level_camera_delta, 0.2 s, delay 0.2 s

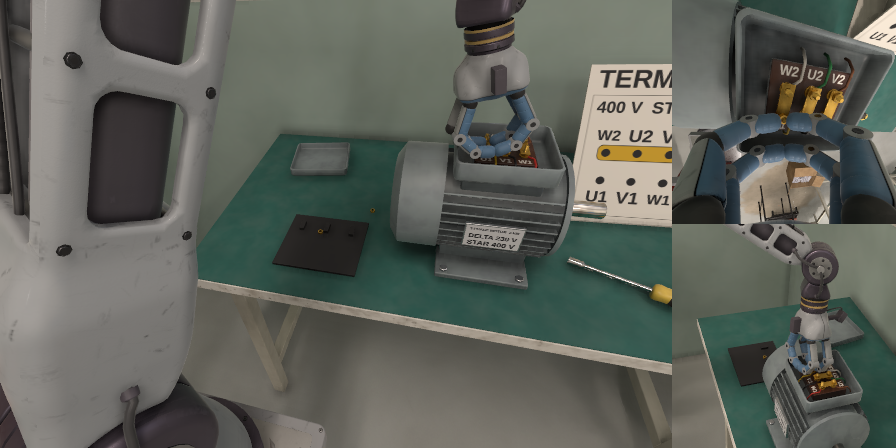R 216 305 472, 19 97 -15, 98 -19 -4, 4, tips 19 -10 130, 18 11 132, -18 6 130, -18 -6 130. Base. Camera 535, -5 68 73, 100 7 0

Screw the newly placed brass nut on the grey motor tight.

R494501501500535501496t500502499i500492495m500497498r500503498 B500500500
